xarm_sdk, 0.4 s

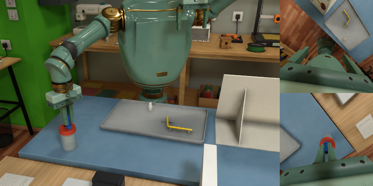R 547 -496 939, 0 0 -100, 53 -85 0, 11. L 343 59 1194, 0 0 -100, 0 -100 0, 110. Base. Camera 1391 -465 1421, -87 24 -43, 27 96 -1
right.set_servo_cartesian([547.0, -495.8, 938.6, -179.8, 0.1, 32.1])
right.set_gripper_position(83)
left.set_servo_cartesian([342.9, 58.8, 1193.9, -180.0, 0.1, 0.0])
left.set_gripper_position(850)
base.move(0.0, 0.0, 0.0)

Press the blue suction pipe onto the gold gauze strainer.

right.set_servo_cartesian([547.0, -496.2, 925.7, -179.9, 0.1, 32.1])
right.set_gripper_position(0)
left.set_servo_cartesian([342.6, 58.9, 1194.0, -180.0, 0.1, 0.1])
base.move(-0.1, 0.0, 0.0)
